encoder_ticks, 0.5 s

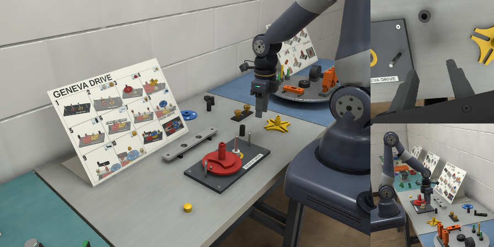R joints 6 16 118 1 46 -17, 349 -27 966, 0 1 -100, 19 -98 -1, 42. Torso joints 532. Base. Camera -114 807 1406, 63 -63 -46, -72 -69 -4
2112,2229,3396,2055,2570,1853,42,532,0,0,2048

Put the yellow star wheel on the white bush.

2363,2326,3336,2042,2529,1536,42,532,0,0,2048
